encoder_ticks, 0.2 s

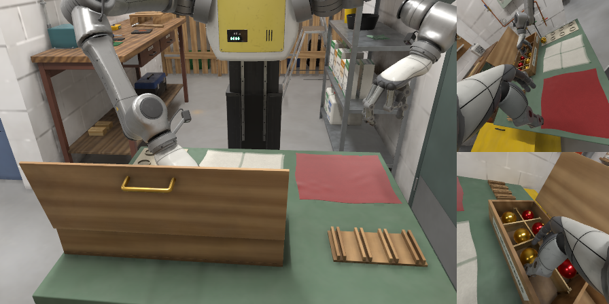R joints 88 43 -126 85 17 4 104, 695 -81 58, -13 17 -98, 77 64 1, 32, tips 13 17 134, 17 83 135, 7 47 80, -11 44 71. L joints 61 98 -70 128 110 -38 -28, 503 347 201, 0 0 -100, -46 89 -1, 68, tips 12 -9 134, 26 -93 136, 7 -93 135, -11 -44 71. Torso joints 783. Base. Camera 1345 72 539, -88 -12 -47, -11 99 -3
3051,2538,614,3015,2236,2088,3236,32,13,17,134,17,83,135,7,47,80,-11,44,71,2742,3160,1247,3505,3299,1610,1731,68,12,-9,134,26,-93,136,7,-93,135,-11,-44,71,783,0,0,2048

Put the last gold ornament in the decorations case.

3108,2559,587,3059,2246,2092,3252,28,13,18,134,16,82,135,7,47,79,-11,44,72,2742,3161,1247,3506,3299,1611,1730,68,12,-9,134,26,-93,136,7,-93,135,-11,-44,71,783,0,0,2048
